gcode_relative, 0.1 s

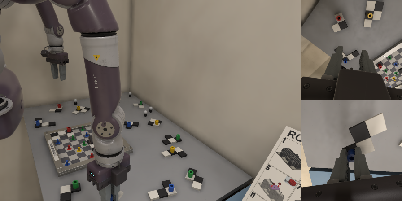R 294 -358 84, 0 0 -100, 97 25 0, 15. L 333 347 203, 0 0 -100, 57 -82 0, 36. Base. Camera 132 -739 533, 53 75 -39, 83 -55 7

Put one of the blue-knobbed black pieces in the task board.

T1 G91 G1 X3.0 Y19.8 Z3.0 A0.1 B0.1 C2.9 S0.0
